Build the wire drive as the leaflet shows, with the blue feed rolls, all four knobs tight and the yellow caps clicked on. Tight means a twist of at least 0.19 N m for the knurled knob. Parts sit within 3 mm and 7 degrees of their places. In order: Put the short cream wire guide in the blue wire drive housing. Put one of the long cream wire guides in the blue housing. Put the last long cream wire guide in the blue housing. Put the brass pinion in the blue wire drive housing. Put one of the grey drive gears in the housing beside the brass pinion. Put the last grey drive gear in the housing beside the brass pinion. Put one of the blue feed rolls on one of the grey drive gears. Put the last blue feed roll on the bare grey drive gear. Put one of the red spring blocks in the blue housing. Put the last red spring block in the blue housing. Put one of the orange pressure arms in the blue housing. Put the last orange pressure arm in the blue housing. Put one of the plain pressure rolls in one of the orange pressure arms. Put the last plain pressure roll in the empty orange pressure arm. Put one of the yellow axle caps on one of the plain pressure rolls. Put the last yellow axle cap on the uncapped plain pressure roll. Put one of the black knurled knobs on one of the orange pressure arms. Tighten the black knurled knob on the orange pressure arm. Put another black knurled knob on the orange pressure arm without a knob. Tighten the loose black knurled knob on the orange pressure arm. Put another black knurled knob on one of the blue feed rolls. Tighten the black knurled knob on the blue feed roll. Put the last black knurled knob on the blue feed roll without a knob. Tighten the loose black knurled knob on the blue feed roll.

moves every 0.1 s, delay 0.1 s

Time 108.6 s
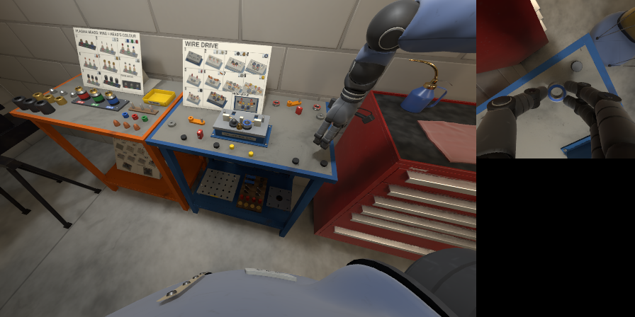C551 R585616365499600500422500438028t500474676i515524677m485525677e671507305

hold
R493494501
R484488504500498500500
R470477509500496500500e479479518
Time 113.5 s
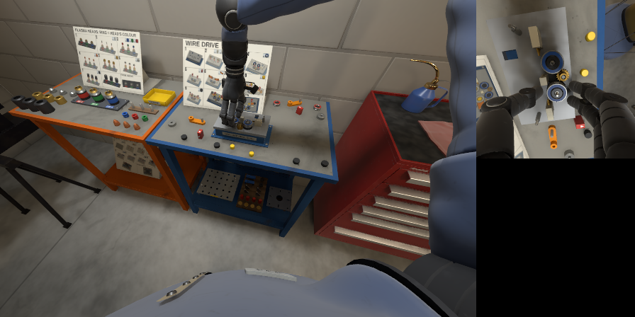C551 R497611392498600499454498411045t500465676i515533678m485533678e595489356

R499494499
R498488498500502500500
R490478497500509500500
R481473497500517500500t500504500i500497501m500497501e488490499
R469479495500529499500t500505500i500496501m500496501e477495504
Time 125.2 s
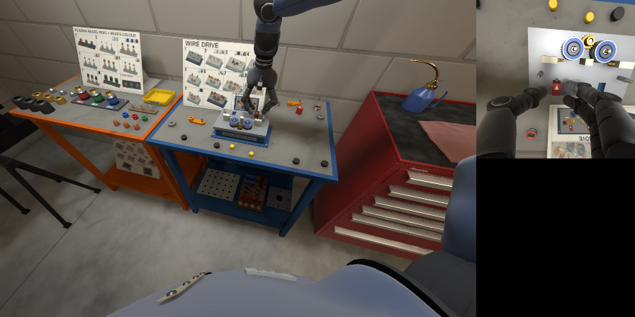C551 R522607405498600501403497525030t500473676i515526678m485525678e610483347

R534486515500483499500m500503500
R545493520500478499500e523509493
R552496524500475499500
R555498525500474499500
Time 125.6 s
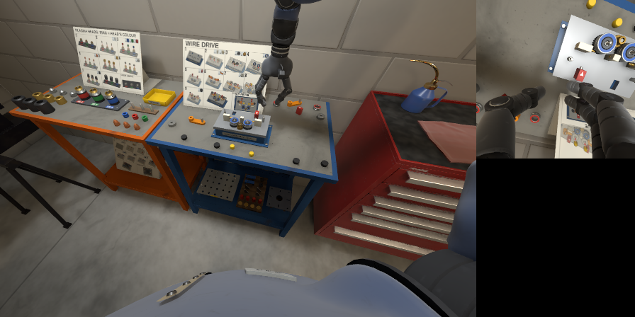C551 R538602412498600501400498498036t500470676i515528678m485528678e617482343

R552498525500474498500
R552500524501474498500e517512497
R551503523501474498500e517515498
R547511520501478499500e512513500
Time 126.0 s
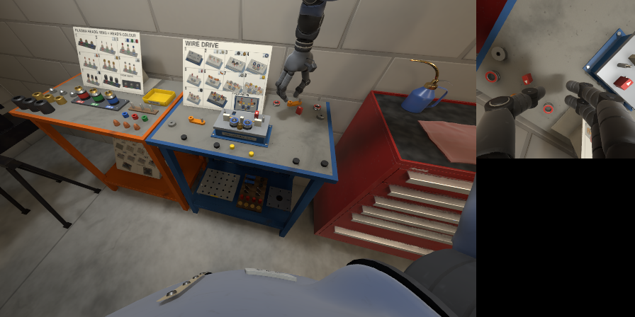C551 R561603423498600500408499461036t500470676i515528678m485529678e626485339

R537518517501482499500e510517504
R525522511501487498500e511525507
R515523505501492498500e509524507
R505517500
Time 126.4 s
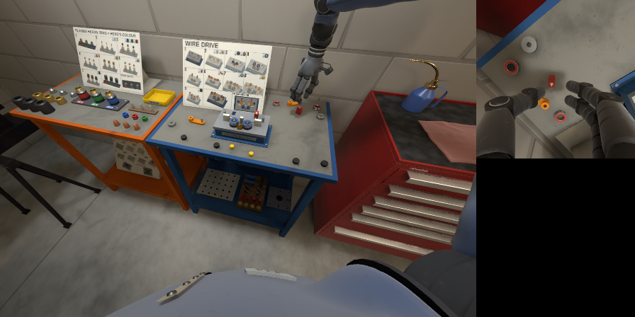C551 R576611429499600500420499440036t500470676i515528678m485529678e631492339

R501509498
R499503498
hold
hold
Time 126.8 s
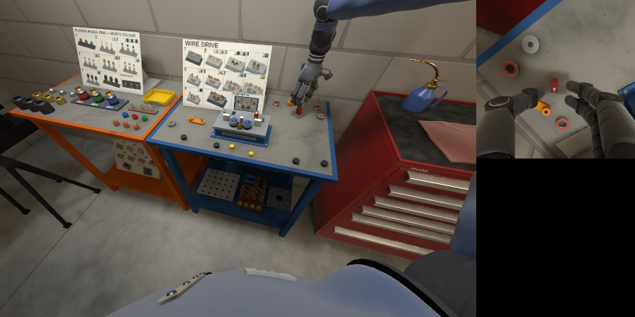C551 R577615429500600500421500439036t500470676i515528678m485529678e633496340

hold
R499505500
R499512501
R499517501
R499517501e503518507
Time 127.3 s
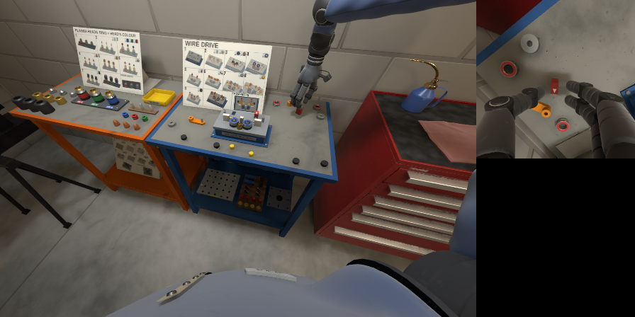C551 R577617430500600500421500439036t500470676i515528678m485529678e632497341

R499513500500499501500e505520506
R500507500e506518504
R499502499
R498500498
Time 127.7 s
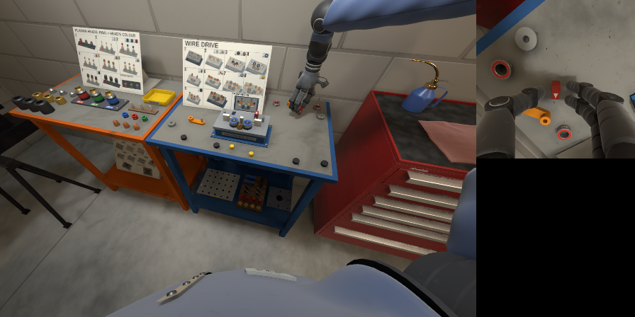C551 R577624430499600500422499438036t500470676i515528678m485529678e634504343

hold
hold
Rt500504500i500496500m500495500
Ri500495500
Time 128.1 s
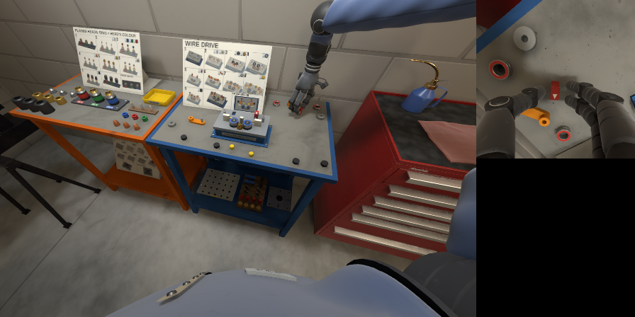C551 R576625430499600500422499438036t500470676i515528678m485529678e634504343

Rt500504500m500495500
Rt500504500i500495500m500495500
Rt500504500i500495500m500495500
Rt500504500i500495500m500495500
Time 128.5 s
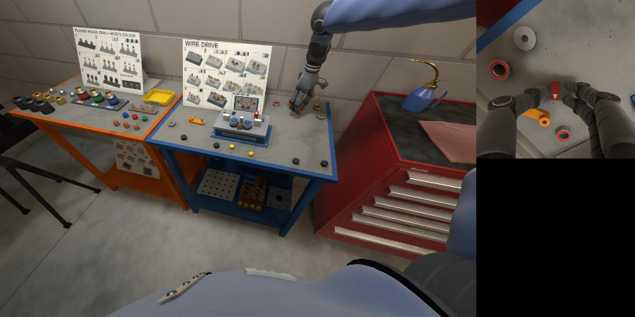C551 R577625430499600500422499438026t500474676i515523678m485523678e634504343

Rt500504500i500495500m500494500
Rt500504500i500495500m500495500
Rt500504500i500495500m500494500
Rt500504500i500495500m500494500
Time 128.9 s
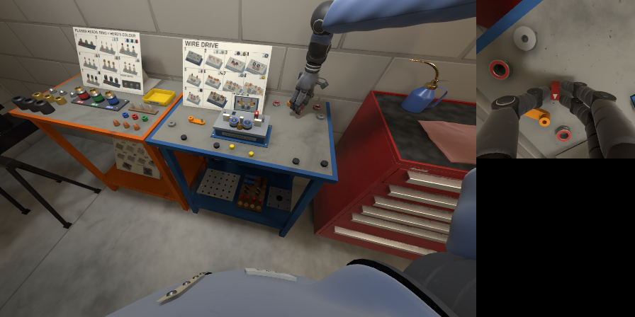C551 R577625430499600500422499438015t500479676i515517678m485517678e634504343

Rt500502499i500498499m500498499
Rt500507497i500495498m500495497
Rt500512495i500492496m500491496
Rt500513495i500491496m500490496
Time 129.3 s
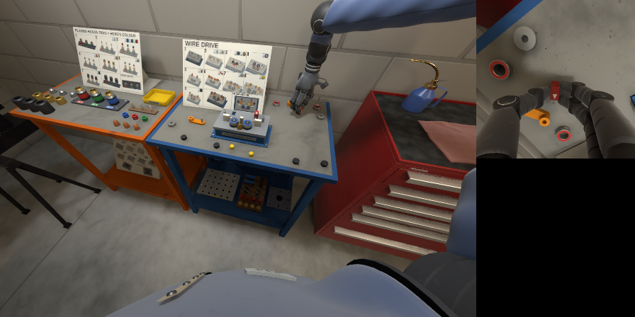C551 R577625430499600500422499438011t500481676i515515678m485515678e634504343

Rt500513495i500490496m500490496
hold
hold
Rm500489496
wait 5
R499496499
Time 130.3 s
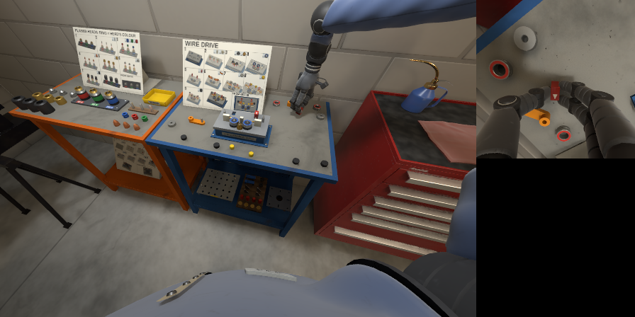C551 R577625430499600500422499438010t500482676i515515678m485514678e634504343

R500492499
R500487498
R500483497
R500477498
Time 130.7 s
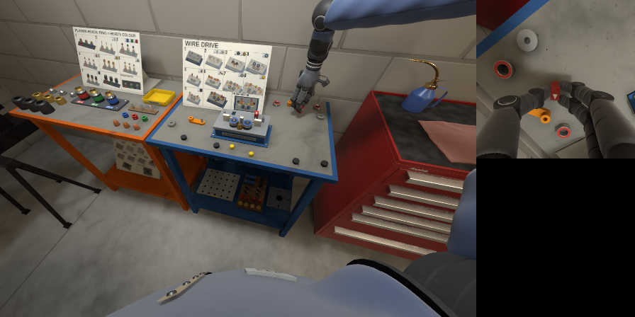C551 R577622430499600500422499438010t500482676i515515678m485514678e635503342

R500474498
R500478499
R499485500
R499493500
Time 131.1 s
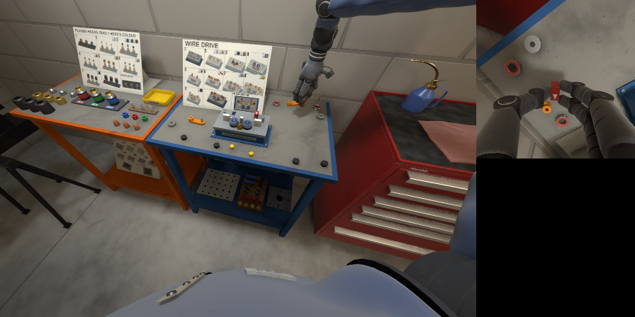C551 R577613430499600500422500438010t500482676i515515678m485514678e635499340

hold
hold
hold
R492493497500495499500
R482487495500488499500e488490503
